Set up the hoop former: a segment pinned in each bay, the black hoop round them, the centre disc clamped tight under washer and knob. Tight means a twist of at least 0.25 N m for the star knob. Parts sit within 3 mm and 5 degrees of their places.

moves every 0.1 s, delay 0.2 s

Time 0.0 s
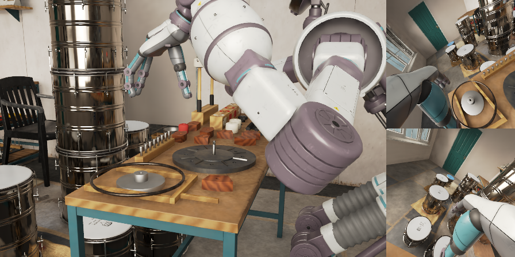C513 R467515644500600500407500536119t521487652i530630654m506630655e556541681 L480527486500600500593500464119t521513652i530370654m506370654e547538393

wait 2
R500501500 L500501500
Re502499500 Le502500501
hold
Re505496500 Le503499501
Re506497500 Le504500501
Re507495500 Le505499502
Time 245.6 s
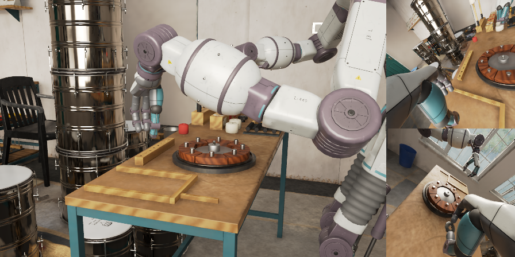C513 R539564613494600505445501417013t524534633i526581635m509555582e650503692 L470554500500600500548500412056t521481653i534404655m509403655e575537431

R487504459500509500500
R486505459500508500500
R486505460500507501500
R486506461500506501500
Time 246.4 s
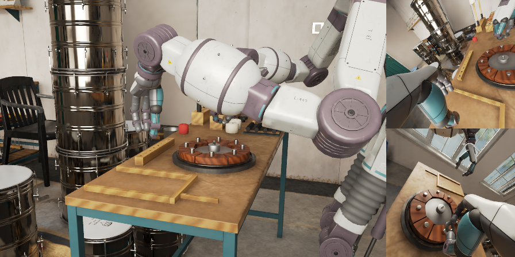C513 R528568580494600506427500431013t524534633i526581635m509555582e633528670 L470554500500600500548500412056t521481653i534404655m509403655e575537431

R486513467500503501500
R488511473500503501500
R491509480
R494507486
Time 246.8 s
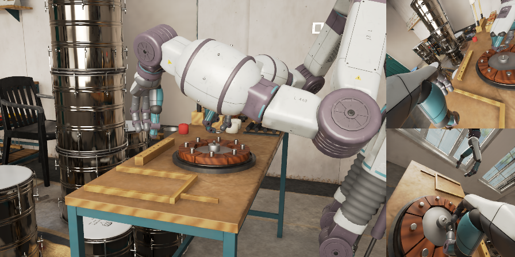C513 R522573565495600507423501436013t524534633i526581635m509555582e625537656 L470554500500600500548500412056t521481653i534404655m509403655e575537431

R497503493
R499501498
hold
hold
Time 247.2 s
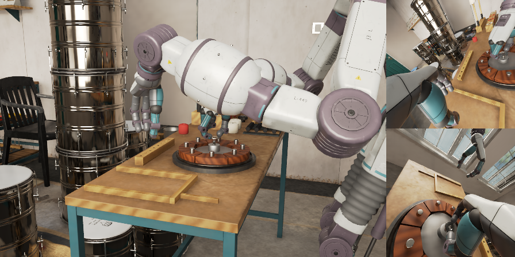C513 R519576559495600507422500437013t524534633i526581635m509555582e622540650 L470554500500600500548500412056t521481653i534404655m509403655e575537431

R500501500
R500502500
R500503500t500502499i501496498m500501499
R500503500
R500504500500501500500
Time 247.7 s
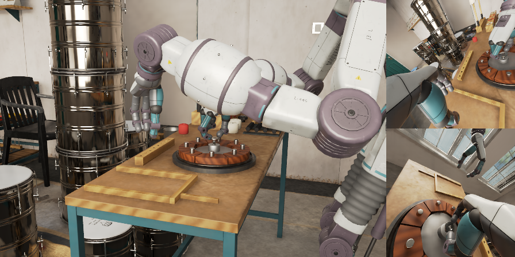C513 R519577559495600507422500437013t524534633i526581635m509555582e622540650 L470554500500600500548500412056t521481653i534404655m509403655e575537431

R500505500
R500505499
R500505499
R500506500
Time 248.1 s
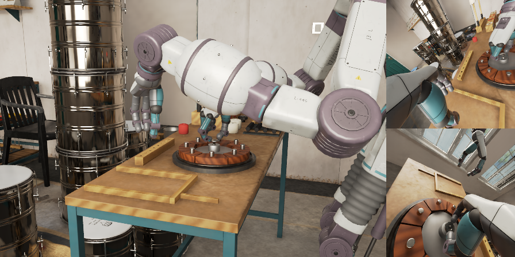C513 R519578559495600507422500438014t524534633i526580635m509556581e623540649 L470554500500600500548500412056t521481653i534404655m509403655e575537431

R500507500
R501506500
R500504500
R500503500
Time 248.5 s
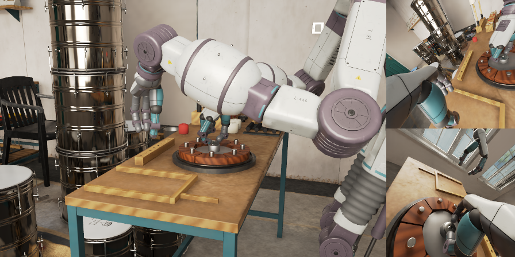C513 R518581559495600507422500438014t524534633i526581635m509556581e623541649 L470554500500600500548500412056t521481653i534404655m509403655e575537431

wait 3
Rt500501500i500498500
Rt500501500i500499500
R500500500t500499500i500501500
hold
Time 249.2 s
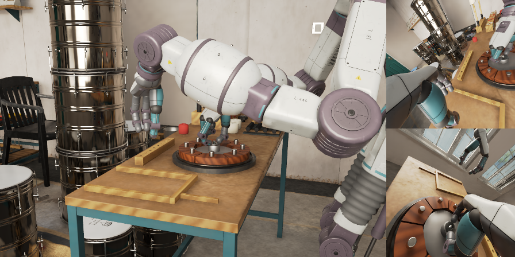C513 R518582559495600507422500438014t524534634i526580635m509556581e624541649 L470554500500600500548500412056t521481653i534404655m509403655e575537431

Rt500498500i500502500
Rt500498500i500502500
Rt500495500i499507500m500500501
Rt500494500i499509500m500499506
Rt500496500i499506501m500499509
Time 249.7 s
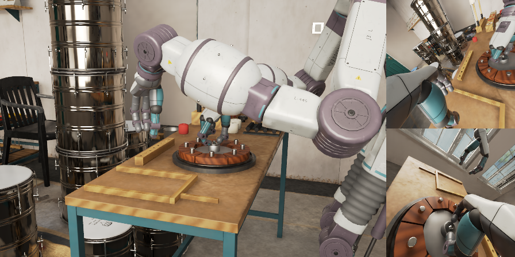C513 R518582559495600507422500438016t524532633i526582634m509556581e624541649 L470554500500600500548500412056t521481653i534404655m509403655e575537431

Rm500499509
Rm500500506
hold
Rm500500502
